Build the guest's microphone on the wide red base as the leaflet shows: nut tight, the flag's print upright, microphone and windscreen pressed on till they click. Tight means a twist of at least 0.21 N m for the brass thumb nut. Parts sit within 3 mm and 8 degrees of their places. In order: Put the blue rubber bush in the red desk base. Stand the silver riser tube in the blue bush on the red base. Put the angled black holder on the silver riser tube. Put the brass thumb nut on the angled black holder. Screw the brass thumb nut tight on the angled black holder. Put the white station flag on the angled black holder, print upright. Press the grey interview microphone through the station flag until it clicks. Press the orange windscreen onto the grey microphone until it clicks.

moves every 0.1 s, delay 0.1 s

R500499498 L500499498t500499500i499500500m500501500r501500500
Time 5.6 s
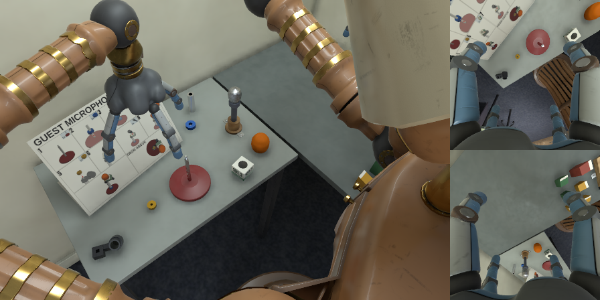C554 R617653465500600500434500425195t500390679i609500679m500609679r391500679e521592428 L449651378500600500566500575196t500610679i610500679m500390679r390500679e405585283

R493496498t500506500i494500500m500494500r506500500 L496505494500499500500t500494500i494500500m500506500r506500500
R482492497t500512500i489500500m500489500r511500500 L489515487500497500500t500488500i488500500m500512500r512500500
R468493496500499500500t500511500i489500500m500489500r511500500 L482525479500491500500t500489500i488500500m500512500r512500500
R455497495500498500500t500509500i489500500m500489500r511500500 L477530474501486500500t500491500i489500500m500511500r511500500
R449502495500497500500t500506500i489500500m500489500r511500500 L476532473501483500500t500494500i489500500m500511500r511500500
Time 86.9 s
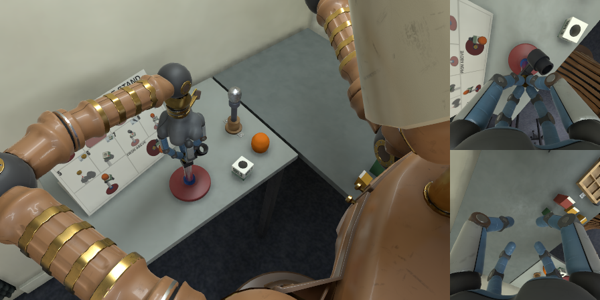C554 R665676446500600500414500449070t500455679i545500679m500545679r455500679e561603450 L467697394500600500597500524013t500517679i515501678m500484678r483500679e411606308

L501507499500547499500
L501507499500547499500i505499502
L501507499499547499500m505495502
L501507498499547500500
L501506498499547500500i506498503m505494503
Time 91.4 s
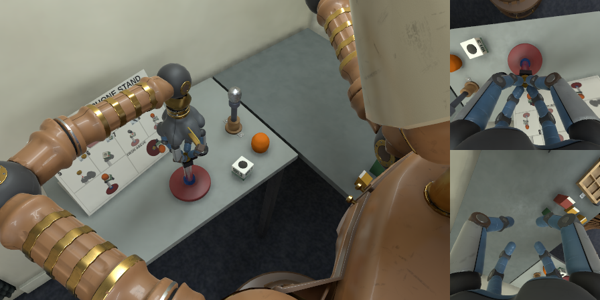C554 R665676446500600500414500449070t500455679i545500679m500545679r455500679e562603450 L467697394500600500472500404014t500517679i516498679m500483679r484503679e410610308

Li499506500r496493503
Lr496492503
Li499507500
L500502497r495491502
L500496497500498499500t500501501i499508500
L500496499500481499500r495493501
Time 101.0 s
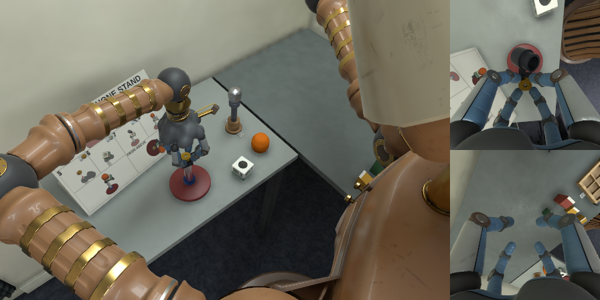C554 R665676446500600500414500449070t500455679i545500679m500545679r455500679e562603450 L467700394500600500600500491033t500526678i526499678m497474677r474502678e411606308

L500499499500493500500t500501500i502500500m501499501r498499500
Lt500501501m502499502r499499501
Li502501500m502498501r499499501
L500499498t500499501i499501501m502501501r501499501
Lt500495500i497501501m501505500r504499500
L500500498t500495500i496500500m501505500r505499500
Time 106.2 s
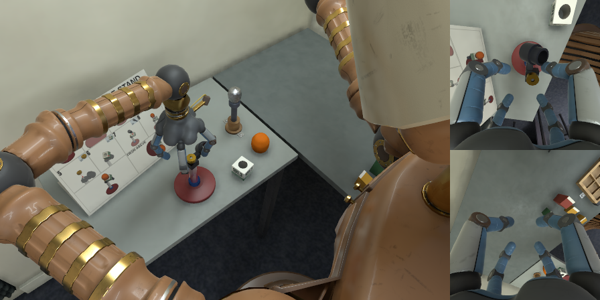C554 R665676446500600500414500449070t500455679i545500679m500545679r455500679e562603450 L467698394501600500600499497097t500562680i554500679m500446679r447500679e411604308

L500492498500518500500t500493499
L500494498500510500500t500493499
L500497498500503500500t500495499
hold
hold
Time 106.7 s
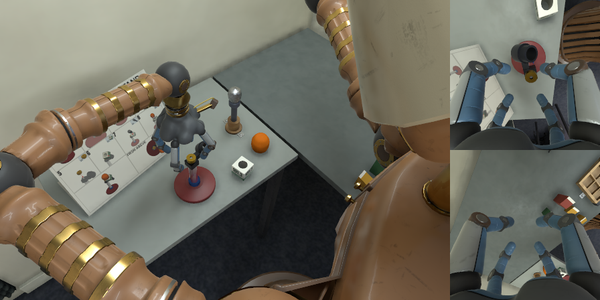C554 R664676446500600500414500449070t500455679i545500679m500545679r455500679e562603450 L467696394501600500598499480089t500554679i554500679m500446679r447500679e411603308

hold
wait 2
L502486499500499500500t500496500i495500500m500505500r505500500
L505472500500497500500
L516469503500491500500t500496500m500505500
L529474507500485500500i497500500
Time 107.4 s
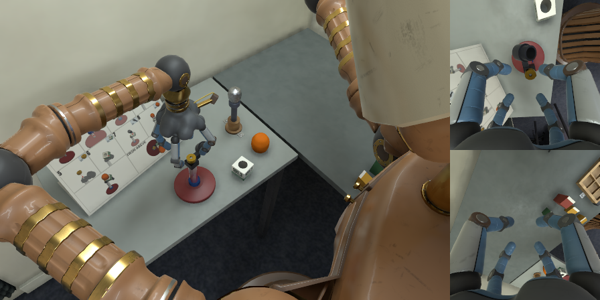C554 R664676446500600500414500449070t500455679i545500679m500545679r455500679e562603450 L470686395501600500599499487081t500550679i549500679m500451679r451500679e413598309

L537485510500483501500t500492498i489500497m500512497r511500497
L540496511500483501500t500499500i499500500m500502500r501500500
L541504510500482500500t500494499i492500498m500509498r509500498
L540509509500482499500t500502502i505500502m500495502r496500502
L538514509500483499500t500502501
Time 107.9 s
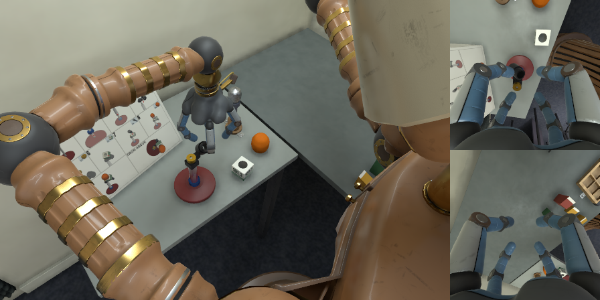C554 R665676446500600500414500449070t500455679i545500679m500545679r455500679e561603450 L490684400500600500598500518068t500545678i543500677m500458677r457500677e425595324

L536519508501483500500t500503501
L532525507501482500500i502500500m500497500
L527530506501482500500
L522534505501482500500
L516537503501483500500
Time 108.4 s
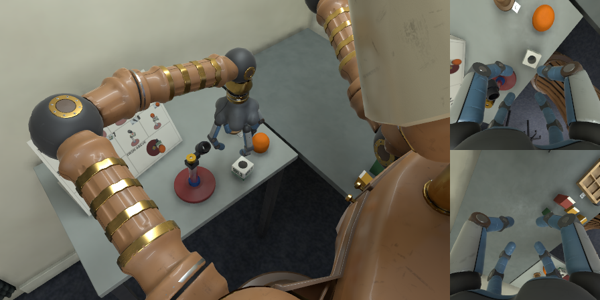C554 R665676446500600500414500449070t500455679i545500679m500545679r455500679e561603450 L508698405500600499586501551076t500548679i548500679m500452679r453500679e436602337

L511539501501483499500
L507538500501483499500
L503530499501487500500
L501521499501491500500
L501510499
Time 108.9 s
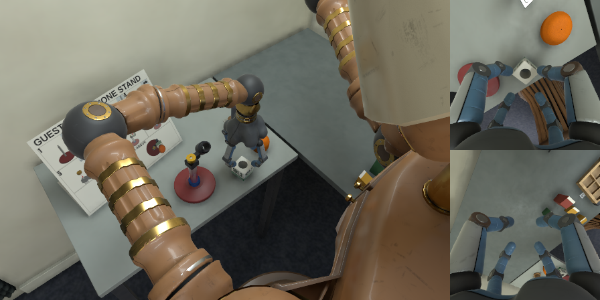C554 R664676446500600500414500449070t500455679i545500679m500545679r455500679e561603450 L512719406500600500566500575076t500548679i548500679m500452679r453500679e439612341

hold
L500499498
hold
L500501499
L500509499
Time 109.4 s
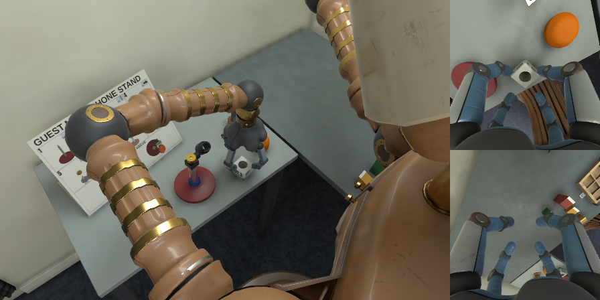C554 R665676446500600500414500449070t500455679i545500679m500545679r455500679e561603450 L513720406500600500566500576076t500548679i548500679m500452679r453500679e439613341

L500518498500499500500
L500523498
L500523498
L500518498
L500512499
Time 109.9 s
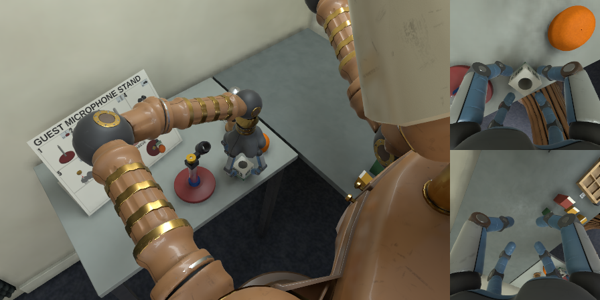C554 R665676446500600500414500449070t500455679i545500679m500545679r455500679e561603450 L512731406500600499565500576076t500548679i548500679m500452679r453500679e441620342

L500506499
hold
hold
Lt500497500i498500500m500503500r503500500
Lt500495500i496500500m500505500r506500500
Lt500495500i496500500
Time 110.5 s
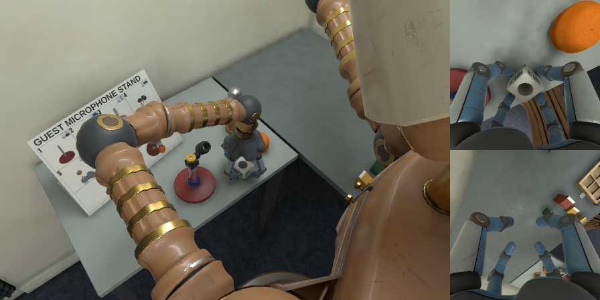C554 R665676446500600500414500449070t500455679i545500679m500545679r455500679e561603450 L513733406500600500565500576074t500546679i547500679m500453679r454500679e441621343

Lt500495500i496500500m500505500r506500500
Lt500495500i496500500m500505500r506500500
Lt500495500i496500500m500505500r506500500
Lt500495500i496500500m500505500r506500500
Lt500495500i496500500m500505500r506500500
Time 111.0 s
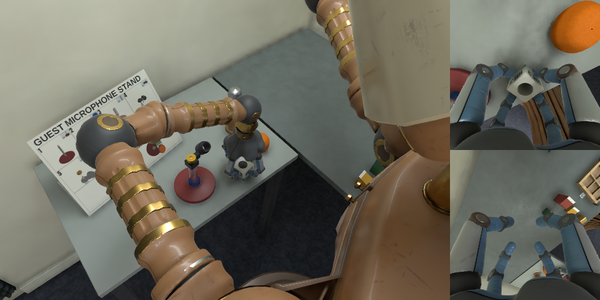C554 R665676446500600500414500449070t500455679i545500679m500545679r455500679e561603450 L512733406500600500565500576058t500538679i541500679m500461679r463500679e441621343

Lt500495500i496500500m500505500r506500500
Lt500499500i495500500m500501500r501500499
Lt500496498i495500498m500505498r506500497
Lt500491495i488500495m500513494r514500493
Lt500485493i481500491m500521491r522500490
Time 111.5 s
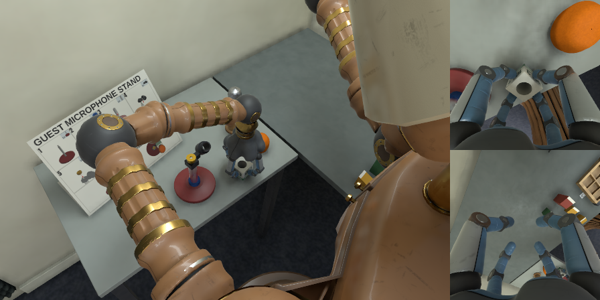C554 R665676446500600500414500449070t500455679i545500679m500545679r455500679e561603450 L512733406500600500565500576051t500535678i537500678m500464679r467500679e441621343

Li480500491m500521490r522500490
Lm500521491
L500498499
hold
L500498498
L500495498
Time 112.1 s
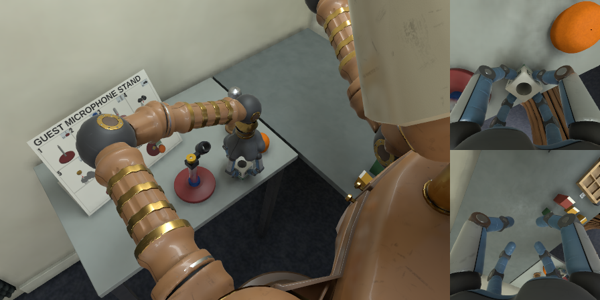C554 R665676446500600500414500449070t500455679i545500679m500545679r455500679e561603450 L512733406500600500565500576051t500534678i537500678m500464678r467500678e441621343

L500484499501497501500
L500473499502493502500
L500465497504486504500
L500462497507479506500
L500462496509476506500
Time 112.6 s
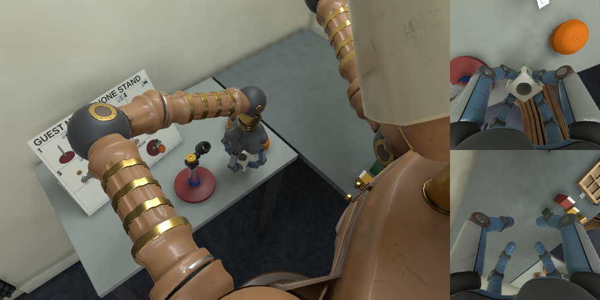C554 R664676446500600500414500449070t500455679i545500679m500545679r455500679e561603450 L512718406494600506547497588051t500534678i537500678m500464678r467500678e441608341

L499463495509475505500
L497463495509475504500
L496464494510475504500
L495465492511475504500
L494465491512476503500e502480494
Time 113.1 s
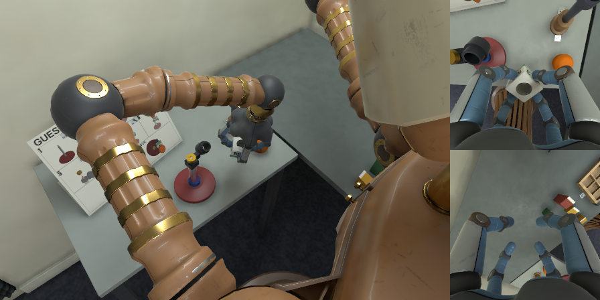C554 R664676446500600500414500449070t500455679i545500679m500545679r455500679e561603450 L509698404480596520501480598051t500534678i537500678m500464678r467500678e442591338

L491466489513476502500e494492492
L487470486513476502500e488501491
L483474482514477501500e485505489
L479479480515477500500e487499487
L475485480515478500500
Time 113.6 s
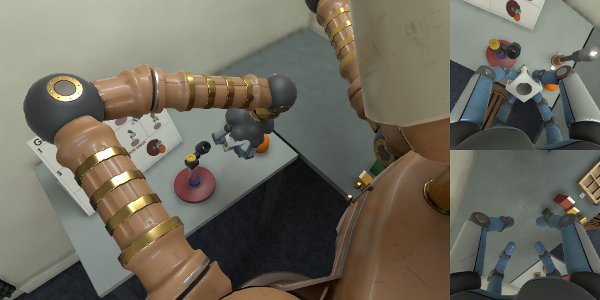C554 R664676446500600500414500449070t500455679i545500679m500545679r455500679e561603450 L501682396467588533459455580051t500534678i537500678m500464678r467500678e435588331

L474491483514479500500
L480499490512483499500
L487506497508489499500
L493506500504495500500
hold
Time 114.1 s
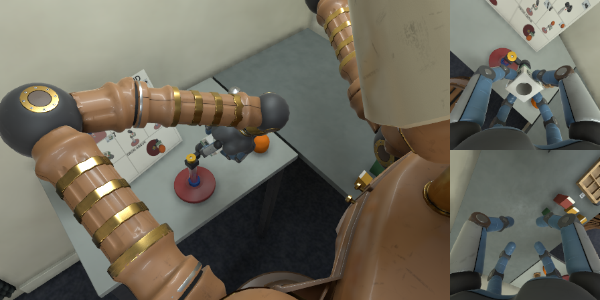C554 R664676446500600500414500449070t500455679i545500679m500545679r455500679e561603450 L491681393459582540440443556051t500534678i537500678m500464678r467500678e430588326

L501499498500500501500
hold
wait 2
Lm499520491r520500491
hold
hold
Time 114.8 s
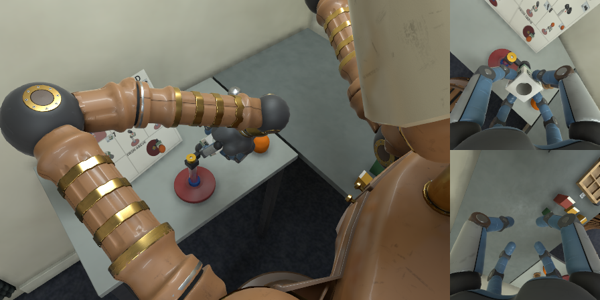C554 R664676446500600500414500449070t500455679i545500679m500545679r455500679e561603450 L491681393458582540441442556051t500534678i537500678m500464678r467500678e431588327

L496507502
L493514506
L492515507
L493513506500500500500
L495509503
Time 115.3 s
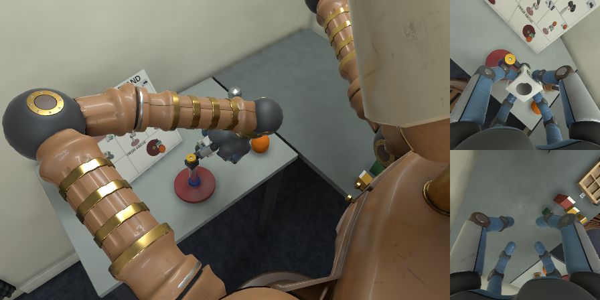C554 R664676446500600500414500449070t500455679i545500679m500545679r455500679e561603450 L488688396458582539441443556051t500534678i537500678m500464678r467500678e430592328

L497506502500501500500
L497505501
L497504501
L498502500
hold
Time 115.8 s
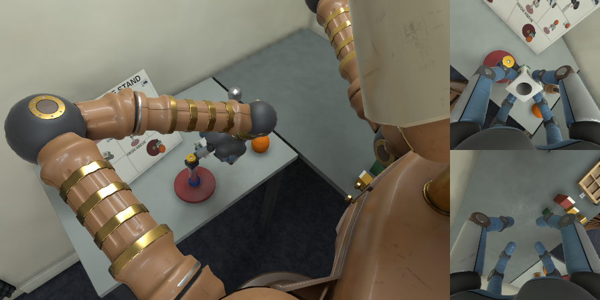C554 R665676446500600500414500449070t500455679i545500679m500545679r455500679e561603450 L486691398458582539441443557051t500534678i537500678m500464678r467500678e429594328

hold
hold
L499502500
L497506501
L497507501
L497505501
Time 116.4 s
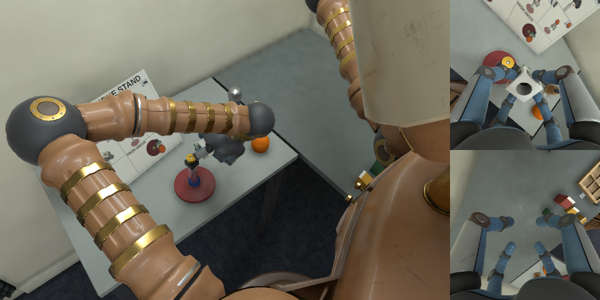C554 R665676446500600500414500449070t500455679i545500679m500545679r455500679e561603450 L485693399458582539441443557051t500534678i537500678m500464678r467500678e429596328

L499502500
L500500499
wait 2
Lt500493497i490500496m499511496r510500496
Lt500499500i499500500m500501500r501500500
Lt500501500i501500500m500499500r499500500
L501497498t500502500i502500500m500498500r499500500
L505489494t500502499m500498499r498500499
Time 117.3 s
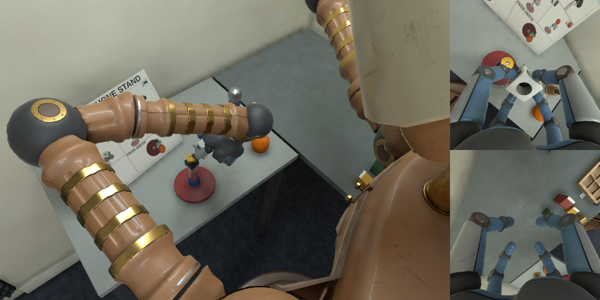C554 R665676446500600500414500449070t500455679i545500679m500545679r455500679e561603450 L485694399458582539441443557054t500536679i539500679m500463679r465500679e428596328

L510480491t500502500i502500500m500498500r498500500
L514474494499500500500t500508500i508500500m500492500r489500500
L515473501498500499500t500509500i509500500m500492500e509484503
L514474518495502497500t500507500i506500500m500494500
L514475534492503494500i502500500
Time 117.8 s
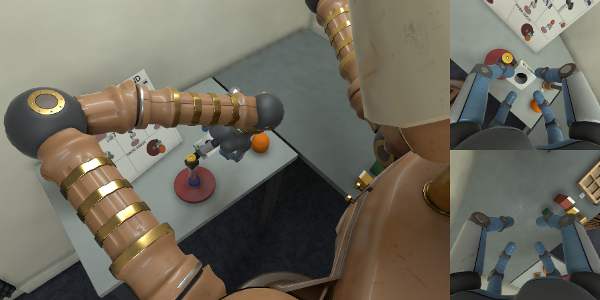C554 R665676446500600500414500449070t500455679i545500679m500545679r455500679e561603450 L492681400461584537441446560072t500545678i547500679m500454678r455500679e432589329

L512478542491504493500
L510481545491505493500t500501500
L510483545491505492500
L510484545491505492500
L509486546492505492500m500499500
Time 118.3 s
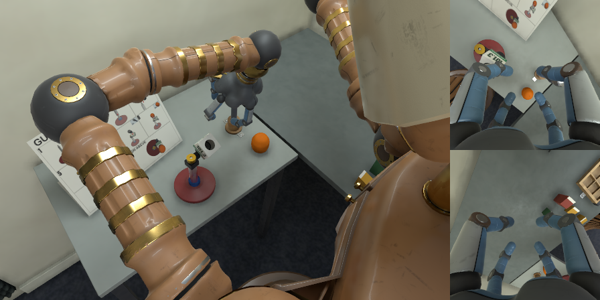C554 R664676446500600500414500449070t500455679i545500679m500545679r455500679e561603450 L499672423474594523440466572073t500547679i547500679m500454679r454500679e442592338

L509489546493505492500
L508493543493505493500
L507497540494504494500
L506505536495504494500
L506515531495504494500
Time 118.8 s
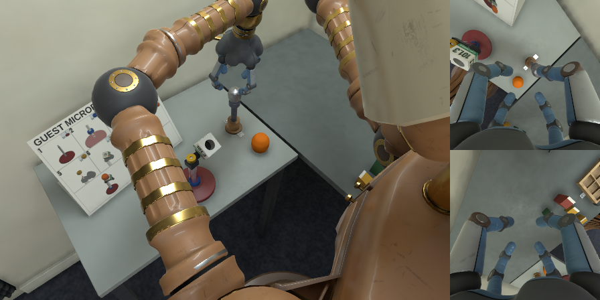C554 R665676446500600500414500449070t500455679i545500679m500545679r455500679e561603450 L504668447490599508444487582074t500547679i547500679m500453679r454500679e461601352

L505521525495503494500
L502522515497503495500
L500519505498502497500
L499510499500501499500
L500503497
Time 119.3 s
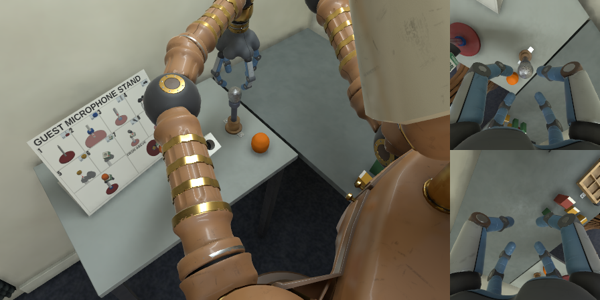C554 R665676446500600500414500449070t500455679i545500679m500545679r455500679e561602450 L507679457500600499448501585074t500547679i547500679m500453679r454500679e472610358

hold
hold
L498511500
L496524501
L497530500
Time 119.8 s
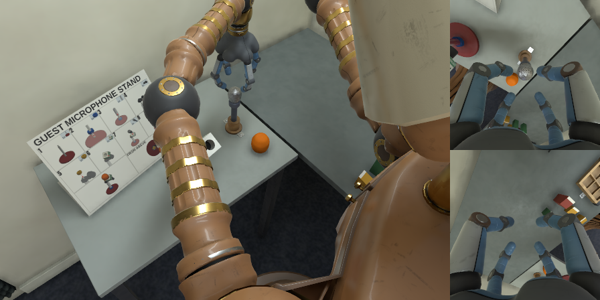C554 R665676446500600500414500449070t500455679i545500679m500545679r455500679e561603450 L506683458500600500448500585074t500547679i547500679m500453679r454500679e472613358

L499530499
L500523498
L500515497
L500507498
hold
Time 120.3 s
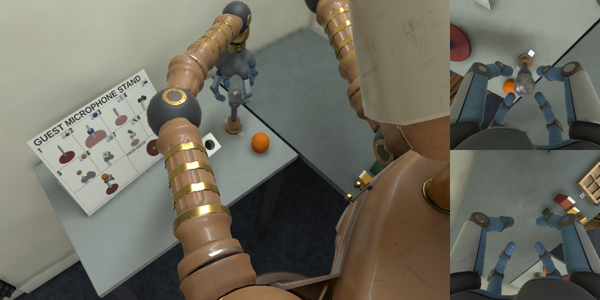C554 R665676446500600500414500449070t500455679i545500679m500545679r455500679e561603450 L505696458500600500448500585074t500547679i547500679m500453679r454500679e472619358

hold
hold
Lt500496500i496500500m500504500r505500500
hold
Lt500496500i496500500m500504500r505500500
Lt500496500i496500500m500504500r505500500
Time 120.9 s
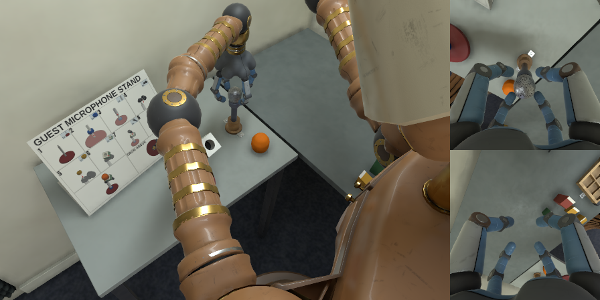C554 R665676446500600500414500449070t500455679i545500679m500545679r455500679e561603450 L505696458500600500448500585067t500543678i544500679m500457679r458500679e472619358

Lt500496500i496500500m500504500r505500500
Lt500496500i496500500m500504500r505500500
Lt500496500i496500500m500504500r505500500
Lt500496500i496500500m500504500r505500500
Lt500496500i496500500m500504500r505500500
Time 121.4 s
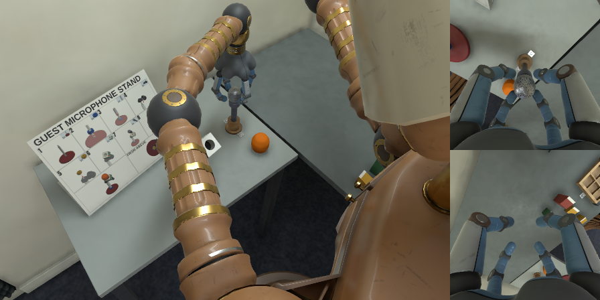C554 R665676446500600500414500449070t500455679i545500679m500545679r455500679e561603450 L505696458500600500448500585055t500537678i538500679m500462679r465500679e472619358

Lt500496500i496500500m500504500r506500499
Lt500496500i496500500m500504500r506500499
Lt500496500i496500500m500505500r505500500
Lt500496500i501500500m500501500r500499500
Lt500499501i501500500m500499500
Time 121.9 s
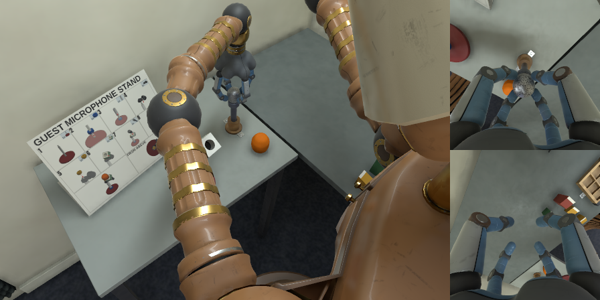C554 R665676446500600500414500449070t500455679i545500679m500545679r455500679e561603450 L505696458500600500448500585046t500531679i535500679m500466679r469500679e472619358

Lt500494497i488500495m500511495r512500494
L500498498t500487493i477500490m500523489r523500489
Lt500481490i470500485m500531484r530500484
L500496497m500529485
L500490497
L500481498i472499486
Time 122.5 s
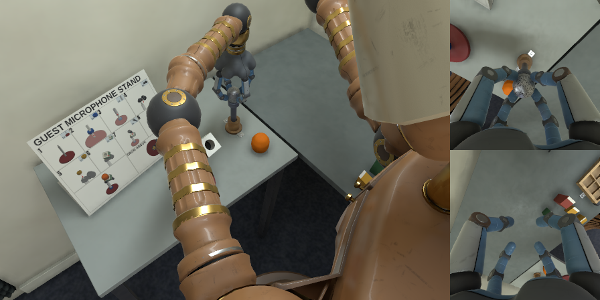C554 R665676446500600500414500449070t500455679i545500679m500545679r455500679e561603450 L505695458500600500448500585042t500529678i533500678m500468678r472501678e471619358

L501473498
L501469498
L503468492500500501500
L507465482502500502500
L512466472504500504500
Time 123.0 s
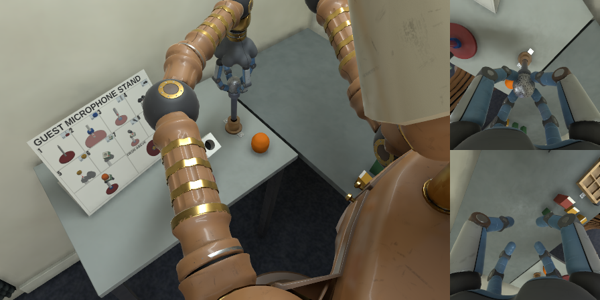C554 R665676446500600500414500449070t500455679i545500679m500545679r455500679e561603450 L506681456499600501448499585042t500529678i533500678m500468678r472501678e467609356

L514471465504500505500
L517477461505500506500
L519480457505500506500
L519481452505500506500
L517481450506500507500
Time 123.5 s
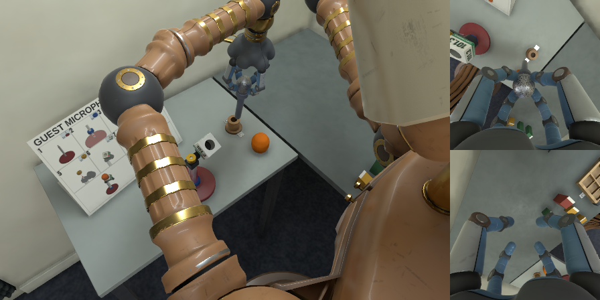C554 R665676446500600500414500449070t500455679i545500679m500545679r455500679e561603450 L514667436488599512449483584042t500529678i533500678m500468678r472501678e453594346

L513480449506500507500e489477486
L509480448505500507500
L504481448505500507500e489488488
L500481448505500507500e487495488
L495481448505500507500e488488485
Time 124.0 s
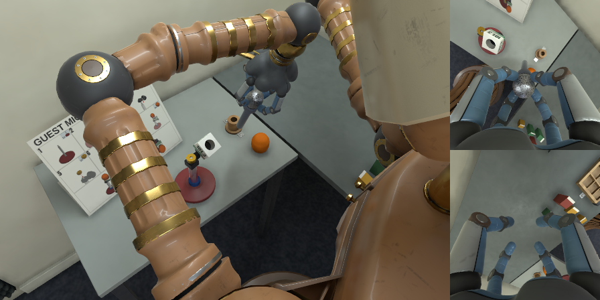C554 R665676446500600500414500449070t500455679i545500679m500545679r455500679e561603450 L518657408475593526453465581042t500529678i533500678m500468678r472501678e445583337

L491481449506500508500
L487483450506499508500
L483490452505499507500e487487481
L480497459504500506500e482508488
L481507477503500505500e486516496
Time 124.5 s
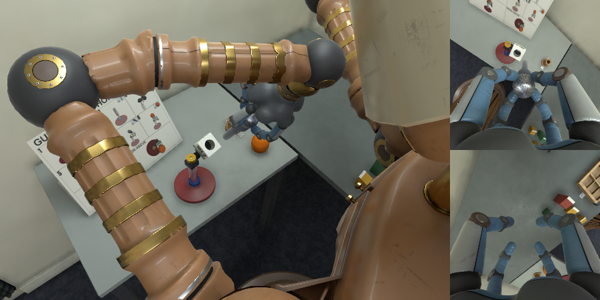C554 R665676446500600500414500449070t500455679i545500679m500545679r455500679e561603450 L511649382463585537459449575042t500529678i533500678m500468678r472500678e437576326

L486513493502499504500e494511501
L494509499
hold
L501498498
hold
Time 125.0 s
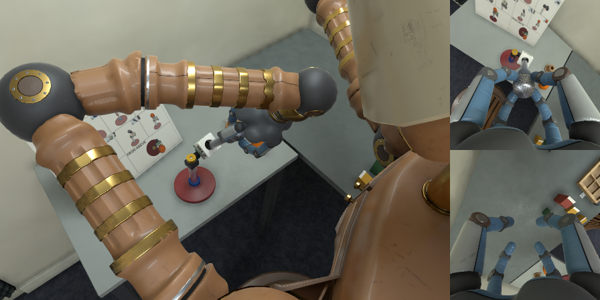C554 R665676446500600499414500449070t500455679i545500679m500545679r455500679e561603450 L506653379459582539461445574042t500529678i533500678m500468678r472500678e435578326

hold
hold
L500499499501500501500
hold
hold
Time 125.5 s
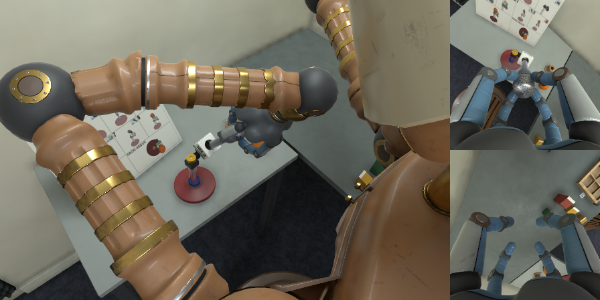C554 R664676446500600500414500449070t500455679i545500679m500545679r455500679e561603450 L505653379458582540461444573042t500529678i533500678m500468678r472500678e435578326

L496505503
L491512509
L489515509
L491514506500500500500
L494511504t500482490m499528486r528499485
